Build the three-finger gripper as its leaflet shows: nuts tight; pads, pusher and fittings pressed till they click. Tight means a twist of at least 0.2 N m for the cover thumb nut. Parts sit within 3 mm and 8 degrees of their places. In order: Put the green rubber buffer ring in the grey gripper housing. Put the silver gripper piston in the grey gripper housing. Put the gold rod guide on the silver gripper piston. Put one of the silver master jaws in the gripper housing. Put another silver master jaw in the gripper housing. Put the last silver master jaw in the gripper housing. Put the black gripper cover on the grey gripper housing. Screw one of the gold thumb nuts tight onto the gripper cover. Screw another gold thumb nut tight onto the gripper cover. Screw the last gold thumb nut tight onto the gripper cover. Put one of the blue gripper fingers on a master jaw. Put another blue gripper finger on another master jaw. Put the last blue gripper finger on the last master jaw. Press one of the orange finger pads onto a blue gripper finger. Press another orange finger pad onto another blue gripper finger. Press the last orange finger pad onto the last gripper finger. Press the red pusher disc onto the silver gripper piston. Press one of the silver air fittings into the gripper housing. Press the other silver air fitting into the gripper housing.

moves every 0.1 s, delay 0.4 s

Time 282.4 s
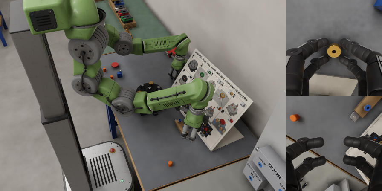C544 R550720421500600500548500587029t518477630i518523631m482523631r482477630e478684434 L548747543500600499582501557017t518516647i518483647m482484646r482516647e471682536

Lt500495500i500505500m500505500r500495500
Lt500495500i500505500m500505500r500495500
Li500505500m500505500r500495500
Lt500494497i500508496m500508496r500492496
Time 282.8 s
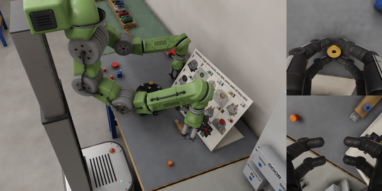C544 R550720421500600500548500587029t518477630i518523631m482523631r482477630e478684434 L548747543500600499582501557005t518510647i518489647m482489647r482511647e471682536

Lt500489494i500517492m500516492r500484492
Lt500484492i500522488m500522488r500478488
hold
L499496500t500488494m500520490
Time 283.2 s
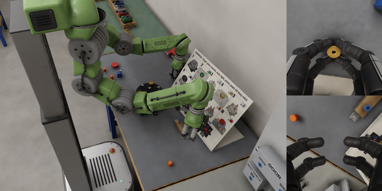C544 R550720421500600500548500587029t518477630i518523631m482523631r482477630e478684434 L548747543500600499582500557000t518506647i518492648m482492648r482507648e471682536

L499491500t499490495i500516492m500516492r500484492
L499483500500498500500t499492496i500513494m500513494r500487494
L498474500500495500500
L496464500500490500500t499491496m500515493r500485493
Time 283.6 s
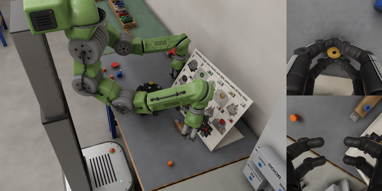C544 R550720421500600500548500587029t518477630i518523631m482523631r482477630e478684434 L548747543500600499582501557000t519503646i518496646m482496646r482504646e471682536

L492455500500485500500t500489495i500516492m500517491r500483491
L484452497500479500500t500488494i500517491m500519490r500481490
L474454492500472501500
L466464486500465501500
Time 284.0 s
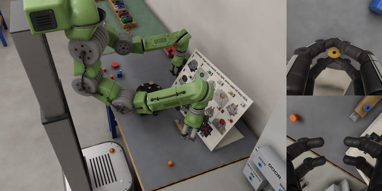C544 R550720421500600500548500587029t518477630i518523631m482523631r482477630e478684434 L548741542500600499581500559000t519503646i518496646m482494646r482505647e470681536

L461476481500460501500
L458488478499458502500
L458497476499457502500t499488494
L460501473499457502500
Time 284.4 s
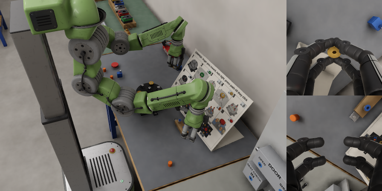C544 R550720421500600500548500587029t518477630i518523631m482523631r482477630e478684434 L540720540501600500555500583000t519503646i518496646m482494646r482505647e467680535

L464501468500457501500
L472500462500457501500t499489494i500517491m500518491r500482490
L481500458499457501500
L491499455499457501500
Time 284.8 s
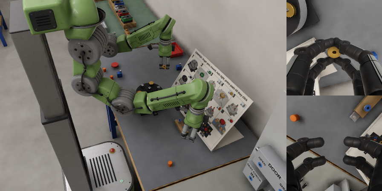C544 R550720421500600500548500587029t518477630i518523631m482523631r482477630e479684434 L524716531501600500499500600000t519503646i518495646m482494646r482505647e453682532

L500499453499458501500i500518491m500519490r500481490
L505499455499461501500t499488494m500520490r500480490
L506501460499465500500i500519490r500480489
L505503468499472500500
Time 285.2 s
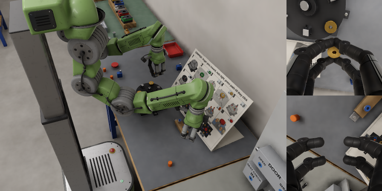C544 R550720421500600500548500587029t518477630i518523631m482523631r482477630e479684434 L514716515501600500441501581000t519503646i518495646m482494647r482505647e443682528

L502505478499480500500t499489494i500517491m500518490r500482490
L500504488499489500500t500490495i500516492m500517491r500483491
L498502496499496499500
Lt500489494i500516491m500518490r500482490
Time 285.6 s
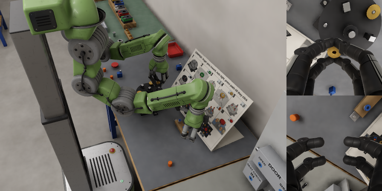C544 R550720421500600500548500587029t518477630i518523631m482523631r482477630e479684434 L517716497500600501408500539000t519503646i518496646m482495647r482505647e448681521

Li500516491m500517491r500482491e495482502
L499499501500500500500
Li500518491m500519491r500481490
Lt499488494m500519490
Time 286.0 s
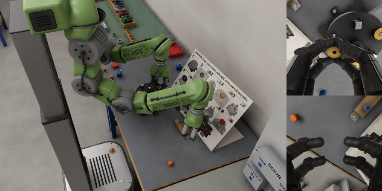C544 R550720421500600500548500587029t518477630i518523631m482523631r482477630e479684434 L517718492500600500403500526000t519503646i518495646m482495647r482505647e450683519

L499499498i500519490m500520490r500480489
L498500495i500519490m500519490r500481490
L497503491t499490495i500517491m500518491r500482491
L497506489m500517491e501502496
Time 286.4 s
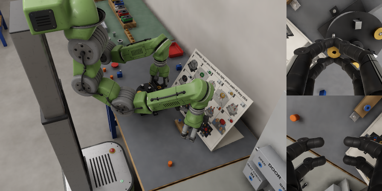C544 R550720421500600500548500587029t518477630i518523631m482523631r482477630e479684434 L517718492500600500403500526000t519503646i518495646m482495647r482505647e450683519

L498507491i500516492r500483492e500501497
L498508496r500483491e498501499
L498508500e498502501
L498507501e498502501
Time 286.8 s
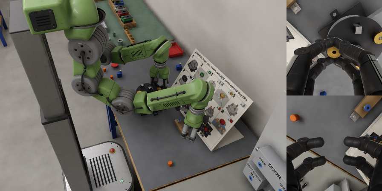C544 R550720421500600500548500587029t518477630i518523631m482523631r482477630e479684434 L517719490500600500403500526000t519503646i518495646m482495647r482505647e450684518

L499505501
hold
Lm500516492
Lt499491495
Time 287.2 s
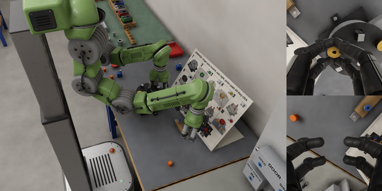C544 R550720421500600500548500587029t518477630i518523631m482523631r482477630e479684434 L517722488500600500403500526000t519503646i518495646m482495647r482505647e450684517

Lt499494497i500510495m500512494r500488494
L499500501500496500500i500511495
L499500502500488500500t500492496i500513494m500514493r500485493
L499500502500483500500i500512494r500486493e501500501
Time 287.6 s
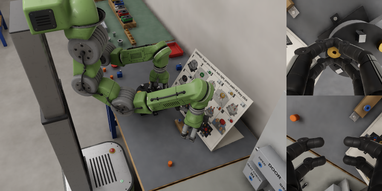C544 R550720421500600500548500587029t518477630i518523631m482523631r482477630e479684434 L517724488500600500403500526000t519502646i518496646m482495647r482505647e450685517

L499501501500481499500t500493497i500511495m500513494
L498502500500480499500t499492496i500512494
L498502501500480500500t499491496i500513493m500515493r500484492
L499500501500481500500t499492496m500514493r500485493
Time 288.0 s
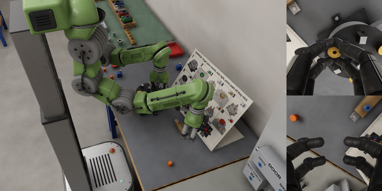C544 R550720421500600500548500587029t518477630i518523631m482523631r482477630e479684434 L517724488500600500401500516000t519503646i518496646m482495647r482506647e450685518

L499500501500481500500t499491495r500484492
L498500501500490500500i500514493m500515492
L498500501500506500500t499489494i500515492m500518491r500482490
L498500501500525500500t499488494i500517491m500519490r500480489
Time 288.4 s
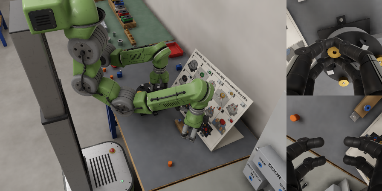C544 R550720421500600500548500587029t518477630i518523631m482523631r482477630e478684434 L517725488500600500401500487000t519503646i518496646m482495647r482506647e449686518

L498500500500542500500
L498500500500553500500i500518490m500520489r500479489
L498499501500557500500
L498499501500557500500i500518491m500519490r500480490
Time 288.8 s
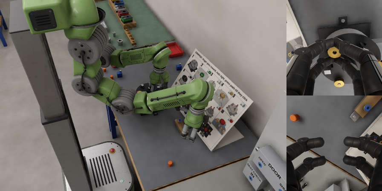C544 R550720421500600500548500587029t518477630i518523631m482523631r482477630e479684434 L517725488500600500401500483000t519503646i518496646m482495647r482505647e450687518

L498499501500557500500
L499499501500557500500r500481490
L499499501500557500500t500491495i500517491m500517491r500482491
L499499500500557500500t500492496i500517491m500516492r500483491
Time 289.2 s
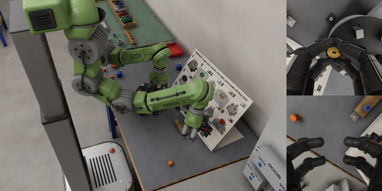C544 R550720421500600500548500587029t518477630i518523631m482523631r482477630e478684434 L517725488500600500416500555000t519502646i518495646m482495646r482505647e449685518

L499499500500557500500
L499500500500556500500t499491496i500519490m500518491r500481490
L499500500500556500500
L499499500500557500500t499492496i500518491m500517492r500482491
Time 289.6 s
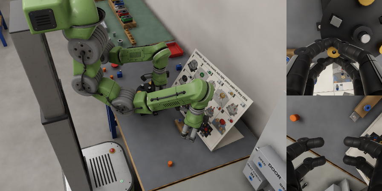C544 R550720421500600500548500587029t518477630i518523631m482523631r482477630e478684434 L517725488500600500483500598000t519501645i518494647m482495646r482505647e448682518

L499500501500557500500t500493496i500516492m500515492r500484492
L499500501499557500500t500494497i500515493m500514493r500485493
L499499500499557500500i500516492m500515492r500484492
L499499500500557499500t499492496i500518491m500517492r500482491
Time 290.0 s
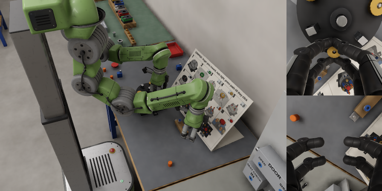C544 R550720421500600500548500587029t518477630i518523631m482523631r482477630e479684434 L517725487500600500559500580000t519501645i518494647m482495646r482505647e448679518

L499500501500557499500t499493496i500517491m500516492r500483491
L498500501500557500500r500484492
L499499501500557500500
L499500501500557500500t500491495i500519490m500518490r500481490
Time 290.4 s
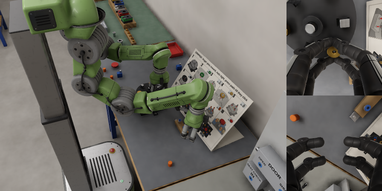C544 R550720421500600500548500587029t518477630i518523631m482523631r482477630e479684434 L516725487499600500599501512000t519501645i518493647m482495647r482505647e447675519

L499500501500557499500t500490495i500520489m500519489r500480489
L499499501500557499500i500521489m500520489r500479489
L499499500500557500500
L499499500500557500500i500520489m500519490r500480489
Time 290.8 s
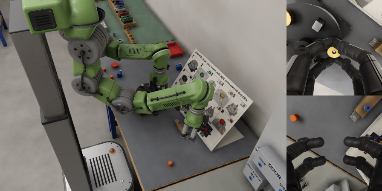C544 R550720421500600500548500587029t518477630i518523631m482523631r482477630e479684434 L516725487500600500576500435000t519501645i518494647m482495647r482505647e447672519

L500499500500557500500t499491496r500480490
L499500501500557500500i500520490m500518491
L499499501500557500500t499492496i500519490r500481490
L499499501500550500500t500493497i500517492m500515493r500483492
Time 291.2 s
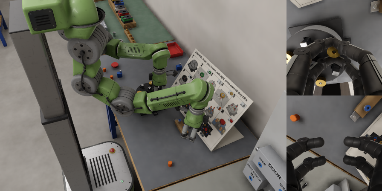C544 R550720421500600500548500587029t518477630i518523631m482523631r482477630e479684434 L516725488500600501505501400000t519501645i518493647m482495646r482505647e446669519

L499499501500537500500t500494497i500516492m500514493r500484492
L499499501500521500500m500515493
L499499501500509500500t499496498i500512494m500511495r500488494
Lt499497498i500510495m500510495r500489495
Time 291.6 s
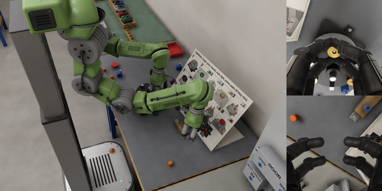C544 R550720421500600500548500587029t518477630i518523631m482523631r482477630e479684434 L516725488500600501431501427000t519501645i518493647m482495646r482506647e446666519

Lt499496498i500511495m500511495r500488495
Lt500495497r500487494
L498499501499495500500t500496498i500509495m500510495r500489495
L499500501499487500500t500504500i500501498m500501498r500498497
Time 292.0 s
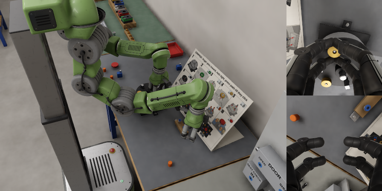C544 R550720421500600500548500587029t518477630i518523631m482523631r482477630e479684434 L516725488500600500414500449000t519501645i518494647m482495647r482506647e446664519

L499500501500473500500t499512501i500492499m500492499r500507499
L499499501500459500500t499514501i500488501m500490500r500511500
L498499500500449500500t499513502i500486502r500512501
L499499500500445500500t500507501i500492501m500494501r500509501
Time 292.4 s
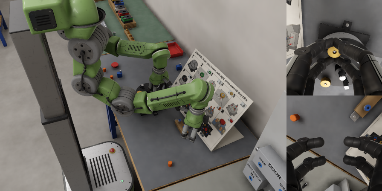C544 R550720421500600500548500587029t518477630i518523631m482523631r482477630e479684434 L516725488500600500417500445000t519502645i518495646m482494647r482506647e446664519

L499500500500445500500t500502500i500497500r500503500
L499500500500445500500
L498500500500445500500t500499500i500501500r500499500
L498499501500445500500r500499500
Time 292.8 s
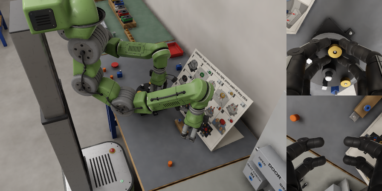C544 R550720421500600500548500587029t518477630i518523631m482523631r482477630e478684434 L516725488500600500463500407016t518516647i518484647m482485646r482516647e446667519

L498499501500445500500
L499499500500445500500
L499499500500445500500
L499499500500445500500
